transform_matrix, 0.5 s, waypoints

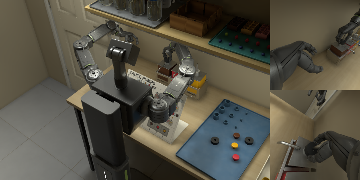R 626 107 196, 0 -1 -100, 38 93 -1, 39, tips 12 12 104, 20 64 105, 6 63 105, -8 34 52, -17 33 47. L 581 359 243, -16 -62 -76, -97 26 0, 49, tips 13 -8 104, 20 -70 106, 5 -70 106, -8 -34 55, -18 -33 50. Base. Camera -767 -805 1391, 56 50 -66, 62 -78 -6
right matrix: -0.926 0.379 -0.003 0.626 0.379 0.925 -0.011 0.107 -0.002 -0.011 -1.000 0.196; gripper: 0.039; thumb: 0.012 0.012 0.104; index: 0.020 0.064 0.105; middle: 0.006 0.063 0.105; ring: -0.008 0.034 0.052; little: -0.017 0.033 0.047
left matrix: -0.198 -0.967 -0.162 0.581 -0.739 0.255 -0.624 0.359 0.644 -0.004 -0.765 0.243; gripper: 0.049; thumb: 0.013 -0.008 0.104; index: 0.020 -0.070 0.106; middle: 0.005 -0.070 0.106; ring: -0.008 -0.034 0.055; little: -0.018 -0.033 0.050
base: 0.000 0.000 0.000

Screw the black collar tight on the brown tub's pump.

right matrix: -0.241 0.970 -0.005 0.624 0.970 0.241 -0.002 0.107 0.000 -0.005 -1.000 0.197; gripper: 0.024; thumb: 0.014 0.025 0.102; index: 0.019 0.057 0.104; middle: 0.005 0.057 0.103; ring: -0.008 0.034 0.049; little: -0.018 0.034 0.044
left matrix: -0.198 -0.967 -0.161 0.580 -0.740 0.255 -0.623 0.359 0.643 -0.004 -0.766 0.243; thumb: 0.013 -0.008 0.105; middle: 0.005 -0.070 0.105; little: -0.018 -0.032 0.050
